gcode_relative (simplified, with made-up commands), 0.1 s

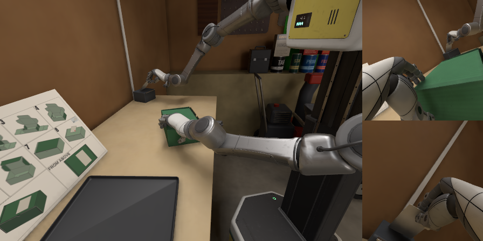R 662 -728 999, 65 -55 -53, 41 -33 85, 0, tips 17 44 134, 25 55 135, 7 58 135, -11 51 130. L 573 -100 915, 20 -58 -79, -51 62 -59, 76, tips 11 -5 134, 25 -97 136, 6 -97 135, -11 -97 131. Camera 636 527 1263, -14 -89 -43, -98 17 -4

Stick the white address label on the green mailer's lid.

T1 G91 G1 X-1.1 Y0.7 Z6.6
T2 G91 G1 X0.0 Y0.0 Z0.0 A0.0 B0.0 C0.0 S74.9
